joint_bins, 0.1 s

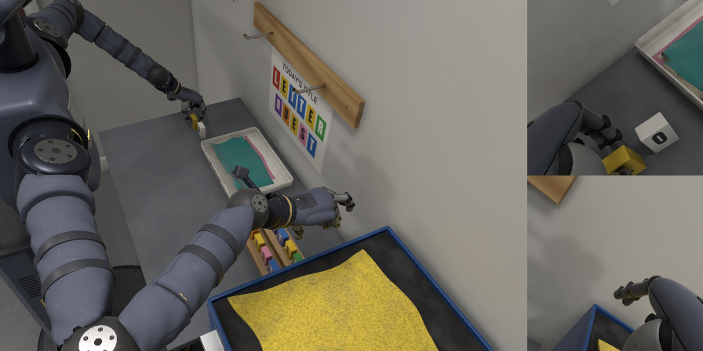R joints 69 89 -76 126 32 -41 64, 529 -364 333, 42 1 -91, 91 2 42, 96, tips 15 -12 123, 24 106 124, 7 106 126, -10 40 66, -22 39 59. L joints 49 75 -92 97 26 -22 68, 470 415 41, 1 -5 -100, -100 -1 -1, 16, tips 15 -29 125, 23 -61 125, 7 -60 126, -10 -40 66, -21 -39 59. Torso joints 745. Base. Camera 179 -794 1011, 30 63 -72, 92 -40 4

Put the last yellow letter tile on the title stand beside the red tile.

128 128 128 128 128 128 128 255 128 128 128 128 128 128 128 128 128 128 128 128 128 128 128 128 128 128 128 128 128 128 38 128 127 128 128 127 128 128 128 128 128 128 128 128 128 128 128 128 128 128
